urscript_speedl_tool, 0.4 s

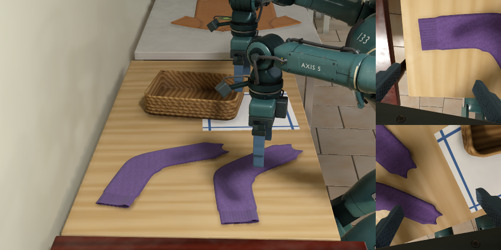R 132 586 1472, 0 100 0, 25 0 97, 110. L 145 598 1114, 0 100 0, 25 0 97, 110. Base. Camera 758, -1 44 90, 100 2 0

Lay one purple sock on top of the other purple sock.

speedl(in_tool([0.000, 0.000, 0.000, 0.00, 0.00, 0.00]), a=5) # right
rq_move(0) # right
speedl(in_tool([0.000, 0.000, 0.000, 0.00, 0.00, 0.00]), a=5) # left
rq_move(0) # left
set_base([0.016, 0.080, -0.031])
